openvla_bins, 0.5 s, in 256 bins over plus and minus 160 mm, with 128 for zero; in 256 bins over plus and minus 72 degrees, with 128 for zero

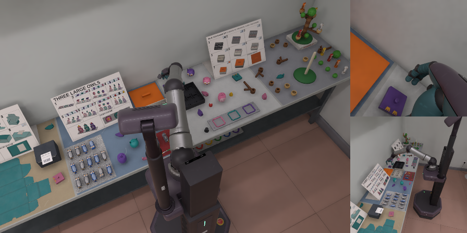R -53 -239 1981, 5 58 81, -49 -69 53, 69, tips 15 5 124, 24 88 125, 6 90 125, -10 40 66, -21 39 60. Base. Camera 1526, -5 -58 -81

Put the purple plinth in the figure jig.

128 130 131 128 128 128 187 128 127 128 128 129 128 128 128 128 128 128 128 128 128 128 128 128 128
